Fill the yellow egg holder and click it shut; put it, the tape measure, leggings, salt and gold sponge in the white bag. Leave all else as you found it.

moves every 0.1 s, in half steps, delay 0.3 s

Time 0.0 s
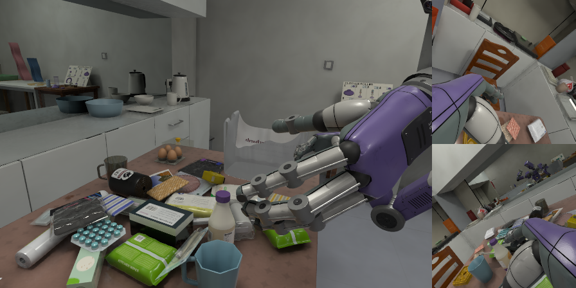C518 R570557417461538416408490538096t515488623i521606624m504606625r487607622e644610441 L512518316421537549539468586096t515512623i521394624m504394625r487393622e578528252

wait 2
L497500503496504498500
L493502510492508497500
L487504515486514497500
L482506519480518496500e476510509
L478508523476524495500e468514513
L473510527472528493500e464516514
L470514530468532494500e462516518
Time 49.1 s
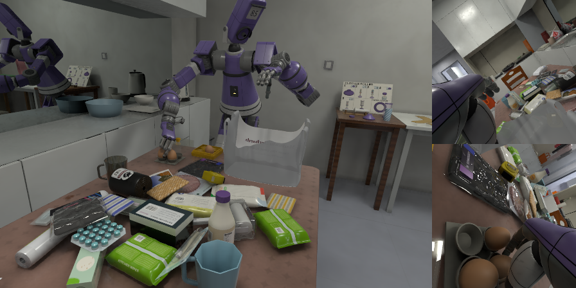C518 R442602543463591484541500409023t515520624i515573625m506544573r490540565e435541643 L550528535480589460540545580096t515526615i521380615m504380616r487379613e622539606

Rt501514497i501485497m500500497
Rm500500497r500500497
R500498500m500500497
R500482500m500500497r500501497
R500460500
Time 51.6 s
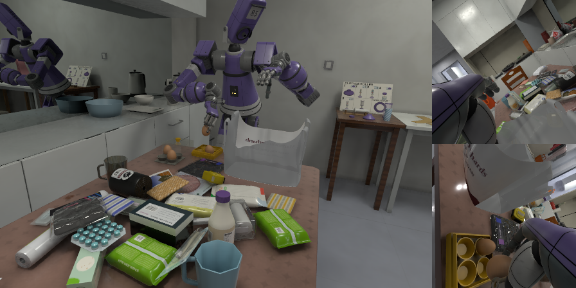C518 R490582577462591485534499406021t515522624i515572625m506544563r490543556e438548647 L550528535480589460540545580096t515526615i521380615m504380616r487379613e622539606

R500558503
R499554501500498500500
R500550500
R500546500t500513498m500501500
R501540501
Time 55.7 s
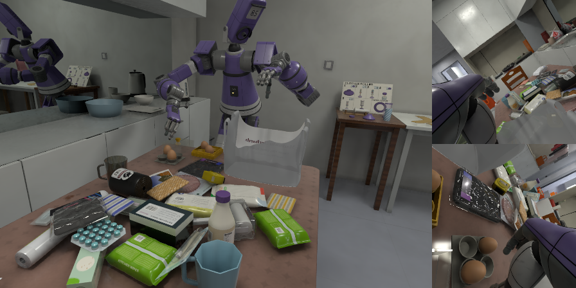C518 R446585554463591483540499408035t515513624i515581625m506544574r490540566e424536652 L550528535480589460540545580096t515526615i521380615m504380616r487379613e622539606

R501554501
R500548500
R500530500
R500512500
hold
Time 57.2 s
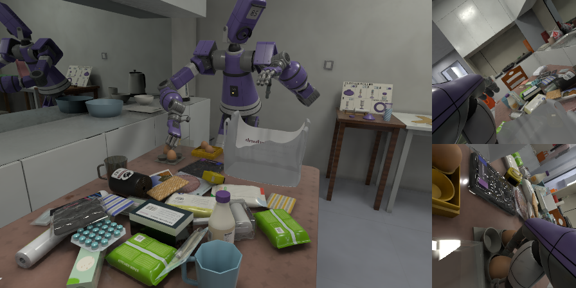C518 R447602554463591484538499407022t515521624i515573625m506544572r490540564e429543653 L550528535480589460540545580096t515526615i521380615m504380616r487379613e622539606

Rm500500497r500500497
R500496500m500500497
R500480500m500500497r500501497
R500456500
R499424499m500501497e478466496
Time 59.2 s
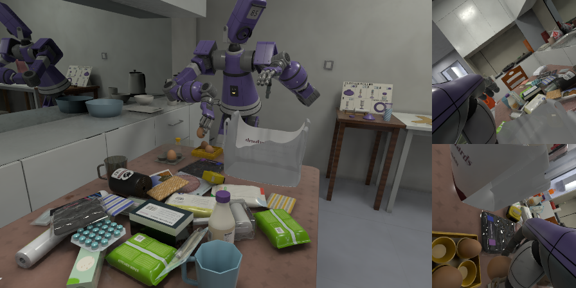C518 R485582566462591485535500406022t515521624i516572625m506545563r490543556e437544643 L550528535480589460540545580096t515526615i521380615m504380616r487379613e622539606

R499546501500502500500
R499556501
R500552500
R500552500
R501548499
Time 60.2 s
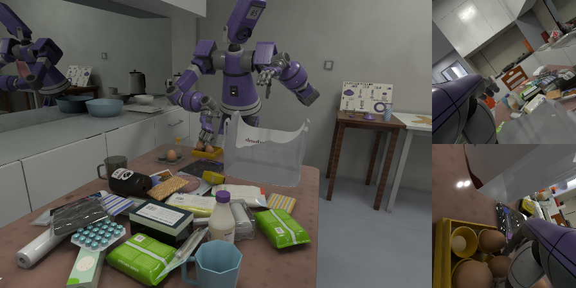C518 R485599566462591486534500406022t515521624i516572625m506545563r490543556e441551648 L550528535480589460540545580096t515526615i521380615m504380616r487379613e622539606

Rt500498500i501502500
Rt500498500i500502500
Rt500496500i500504500
Ri500504500
Ri500502500
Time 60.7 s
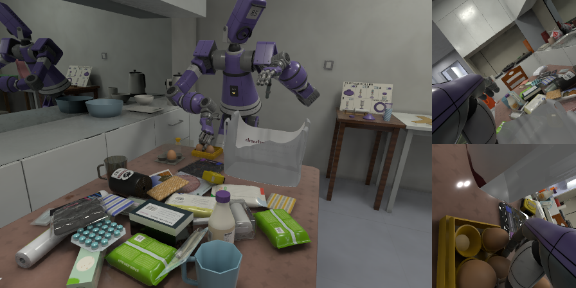C518 R485601566462591486534500406025t515520624i516574625m506545563r490543556e441551648 L550528535480589460540545580096t515526615i521380615m504380616r487379613e622539606

hold
hold
hold
R500456500e486480488
R494416497t500497500i500502500m500500502r500499502
R475412479t500496500m500499506r500499505
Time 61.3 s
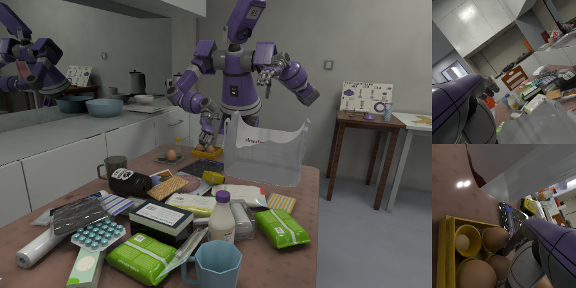C518 R485601566462591486534500406030t515516624i516578625m506545563r490543556e441551648 L550528535480589460540545580096t515526615i521380615m504380616r487379613e622539606

R453434461500498500500t500497500i499502500r500499505
R434466443i499502500m500500506r500499506
R423488435500498500500m500500506r500499505
R417500430500498500500r500499504
R417502430e491468481
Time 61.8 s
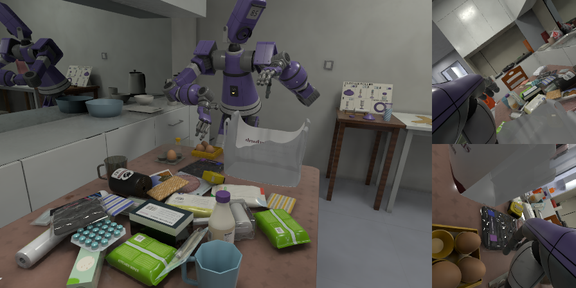C518 R480585562462591485535500406034t515513624i516580625m506544568r490542560e437544644 L550528535480589460540545580096t515526615i521380615m504380616r487379613e622539606

R415502429500496500500r500500501
R421502434
R451500458497498500500
hold
R499500499
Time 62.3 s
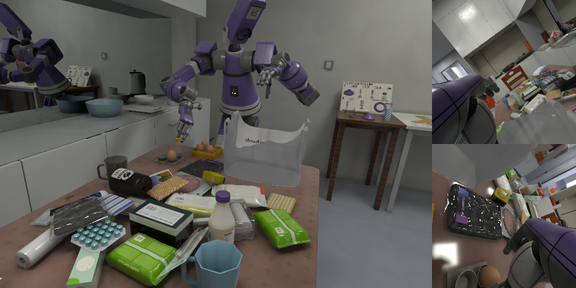C518 R457584542462592486537501407035t515512624i515581625m506544574r490540566e435535638 L550528535480589460540545580096t515526615i521380615m504380616r487379613e622539606

hold
R500506500
R500528500500498500500
R503550500
R503560500500498500500
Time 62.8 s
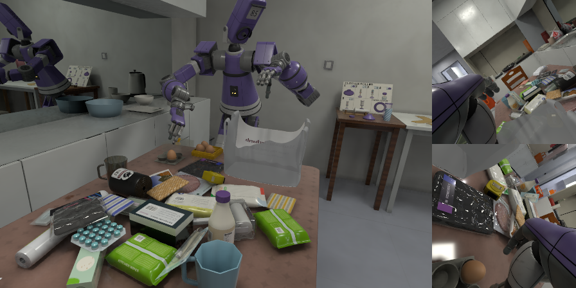C518 R453584538463591484538499407035t515512624i515581625m506544574r490540566e435534637 L550528535480589460540545580096t515526615i521380615m504380616r487379613e622539606

R503556500500498500500
R500554500
R500548500
R500530500
hold
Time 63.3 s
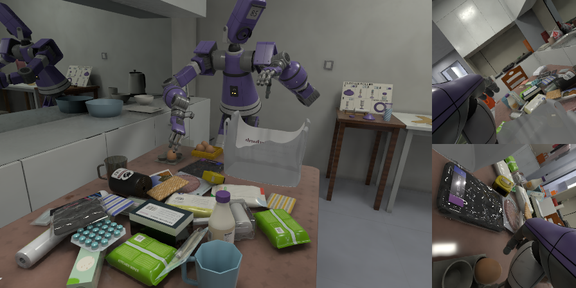C518 R453595538463591484539500408035t515512624i515581625m506544574r490540566e438539637 L550528535480589460540545580096t515526615i521380615m504380616r487379613e622539606

hold
Rt500503500i500497500
Rt500508500i500491500
Rt500512500i500488500
Rt500511500i500490500
Rt500502500i500497500
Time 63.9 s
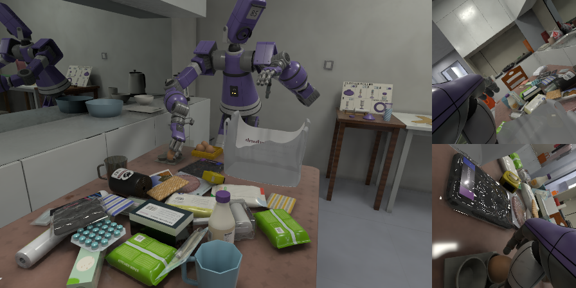C518 R453602538463591484539500408033t515514624i515579625m506544574r490540566e441541637 L550528535480589460540545580096t515526615i521380615m504380616r487379613e622539606

Rt501506498i501492498m500500498r500500498
Rt501512497i502487497m500500497r500500497
Rm500500497r500500497
Rt501515497i502486497m500500497r500500497
Rm500500497r500500497
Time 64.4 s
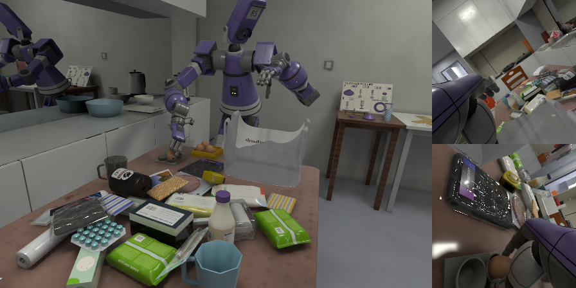C518 R453602538463591484539500408022t515520624i515572625m506544573r490540564e441541637 L550528535480589460540545580096t515526615i521380615m504380616r487379613e622539606

Rm500500497r500500497
Rm500500497r500500497
hold
R500498500m500500497r500501498
R500484500
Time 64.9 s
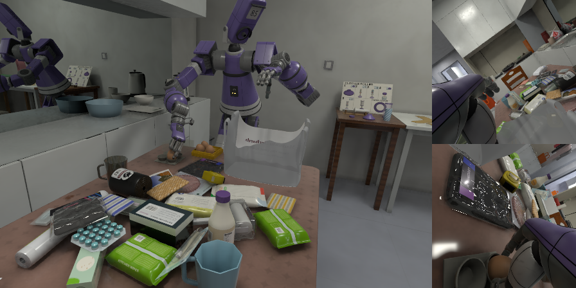C518 R453602538463591484539500408022t515521624i516572625m506544567r490541559e441541637 L550528535480589460540545580096t515526615i521380615m504380616r487379613e622539606

R500462500
R500430500m500501498r500501499
R503408503e470462500
R515406511e470462500
R532424523
R556454538501502499500
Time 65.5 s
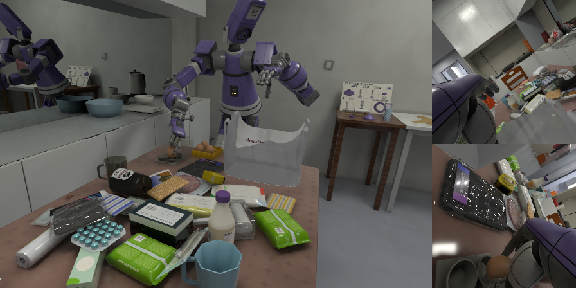C518 R453592538463591483539499408022t515521624i516572625m507545563r490542557e436536638 L550528535480589460540545580096t515526615i521380615m504380616r487379613e622539606

R577478551500504500500
R587496559
R591498560501502501500
R590500559503502500500
R588502560501504499500e523520495
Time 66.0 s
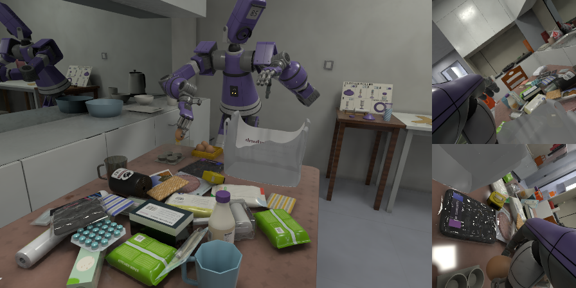C518 R466578547462591484538499407022t515521624i516572625m507545563r490542556e434536640 L550528535480589460540545580096t515526615i521380615m504380616r487379613e622539606

R588502560
R587506559500502500500
R585516557501502501500
R576524550501504501500
R547518530t502514497i501486497r499501499
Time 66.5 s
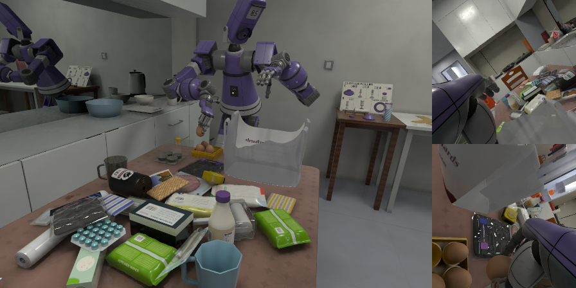C518 R487578562462591485536499407022t515521624i516572625m507545563r490542556e439541640 L550528535480589460540545580096t515526615i521380615m504380616r487379613e622539606

R516508512
hold
hold
R500522500
R500546500500498500500e498510513
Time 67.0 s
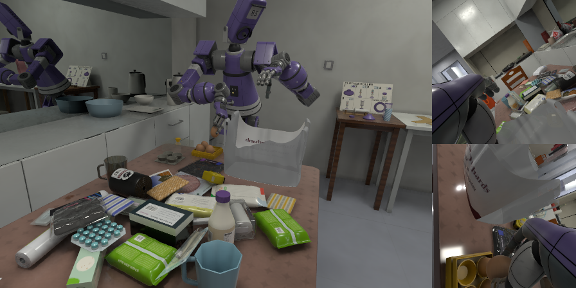C518 R502582572461591486534500406022t516521624i515572625m507545563r489543555e447548639 L550528535480589460540545580096t515526615i521380615m504380616r487379613e622539606

R499556501e499514514
R499554501e502516514
R500550500e504516513
R500546500
R500536500
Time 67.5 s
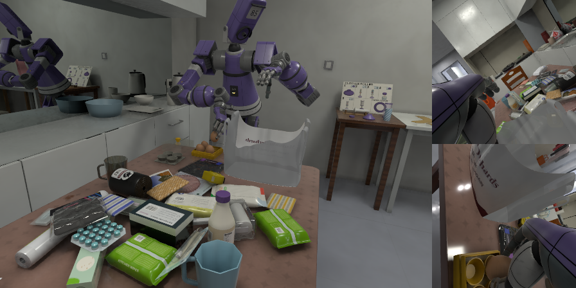C518 R502589572462591486535500406022t516521624i515572625m507545563r489543555e447549640 L550528535480589460540545580096t515526615i521380615m504380616r487379613e622539606

R501530501t500511498i501489498
R500516500t500504500i500496500
Rt500499500i500501500
Rt500499500
Rt500498500i500502500
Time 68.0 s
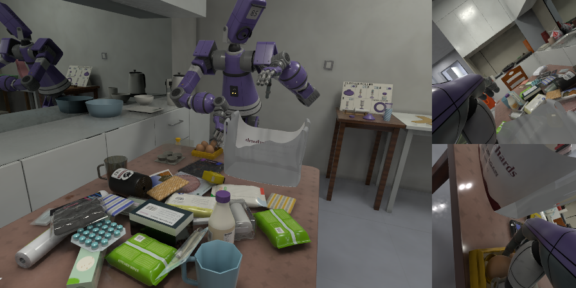C518 R502600572462591486535500406022t516521624i515572625m507545563r489543555e448553643 L550528535480589460540545580096t515526615i521380615m504380616r487379613e622539606

Rt500498500i500502500
Rt500496500i500505500m500500502r500499502
Rt500496500m500499506r500499505
Rt500495500m500498507
Rm500499507r501499505
